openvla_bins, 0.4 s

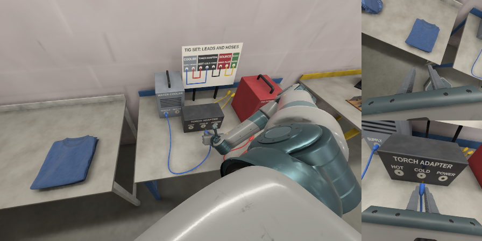R 179 88 913, -9 -14 99, 99 -10 8, 17. L -591 264 337, -9 30 95, 77 -58 26, 42. Base. Head -37 50. Camera 1649, 0 -64 -77

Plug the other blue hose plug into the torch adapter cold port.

127 127 130 128 128 127 0 128 128 128 128 128 128 84 128 128 128 128 128
